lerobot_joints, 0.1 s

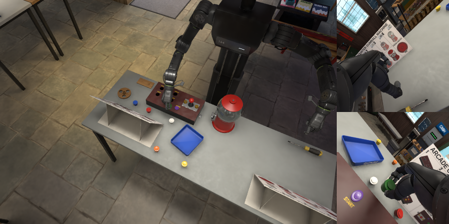R joints -10 23 -6 109 23 -56 -2, 430 -233 943, 3 1 -100, 97 25 3, 28, tips 12 18 104, 20 59 105, 5 59 105, -9 35 47, -18 35 43. L joints -52 45 50 110 74 -55 -19, 294 531 1072, 0 0 -100, -100 0 0, 33, tips 13 -8 92, 13 -70 93, 5 -37 62, -8 -34 55, -18 -33 50. Torso joints 941. Base. Camera 1122 130 2090, -47 -25 -84, -47 88 0
{"right_j1.pos": -10.4, "right_j2.pos": 23.2, "right_j3.pos": -6.5, "right_j4.pos": 109.5, "right_j5.pos": 22.8, "right_j6.pos": -56.3, "right_j7.pos": -1.7, "right_grip.pos": 35, "right_thumb_x.pos": 12.4, "right_thumb_y.pos": 18.0, "right_thumb_z.pos": 104.3, "right_index_x.pos": 19.8, "right_index_y.pos": 58.9, "right_index_z.pos": 105.1, "right_middle_x.pos": 5.0, "right_middle_y.pos": 58.7, "right_middle_z.pos": 104.8, "right_ring_x.pos": -8.5, "right_ring_y.pos": 35.4, "right_ring_z.pos": 47.1, "right_little_x.pos": -18.3, "right_little_y.pos": 35.1, "right_little_z.pos": 42.9, "left_j1.pos": -51.7, "left_j2.pos": 45.0, "left_j3.pos": 50.4, "left_j4.pos": 110.3, "left_j5.pos": 73.8, "left_j6.pos": -54.7, "left_j7.pos": -19.3, "left_grip.pos": 41, "left_thumb_x.pos": 12.6, "left_thumb_y.pos": -8.1, "left_thumb_z.pos": 92.0, "left_index_x.pos": 12.5, "left_index_y.pos": -70.4, "left_index_z.pos": 92.5, "left_middle_x.pos": 4.7, "left_middle_y.pos": -37.0, "left_middle_z.pos": 62.1, "left_ring_x.pos": -8.2, "left_ring_y.pos": -33.7, "left_ring_z.pos": 55.3, "left_little_x.pos": -18.1, "left_little_y.pos": -32.9, "left_little_z.pos": 50.3, "t1.pos": 941.0, "forward.pos": 0.0, "left.pos": 0.0, "turn_left.pos": 0.0}

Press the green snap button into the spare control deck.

{"right_j1.pos": -10.1, "right_j2.pos": 23.0, "right_j3.pos": -6.7, "right_j4.pos": 109.3, "right_j5.pos": 22.4, "right_j6.pos": -56.5, "right_j7.pos": -1.6, "right_grip.pos": 17, "right_thumb_x.pos": 13.4, "right_thumb_y.pos": 30.7, "right_thumb_z.pos": 101.4, "right_index_x.pos": 18.9, "right_index_y.pos": 52.0, "right_index_z.pos": 103.5, "right_middle_x.pos": 5.1, "right_middle_y.pos": 53.1, "right_middle_z.pos": 103.2, "right_ring_x.pos": -8.8, "right_ring_y.pos": 34.7, "right_ring_z.pos": 47.7, "right_little_x.pos": -18.0, "right_little_y.pos": 35.1, "right_little_z.pos": 43.0, "left_j1.pos": -51.4, "left_j2.pos": 45.3, "left_j3.pos": 50.1, "left_j4.pos": 109.7, "left_j5.pos": 74.0, "left_j6.pos": -54.6, "left_j7.pos": -19.4, "left_grip.pos": 41, "left_thumb_x.pos": 12.4, "left_thumb_y.pos": -8.5, "left_thumb_z.pos": 91.8, "left_index_x.pos": 12.5, "left_index_y.pos": -69.6, "left_index_z.pos": 92.2, "left_middle_x.pos": 4.7, "left_middle_y.pos": -37.0, "left_middle_z.pos": 61.7, "left_ring_x.pos": -8.2, "left_ring_y.pos": -33.8, "left_ring_z.pos": 54.8, "left_little_x.pos": -18.0, "left_little_y.pos": -32.9, "left_little_z.pos": 50.3, "t1.pos": 941.0, "forward.pos": -25.8, "left.pos": -27.8, "turn_left.pos": -0.1}
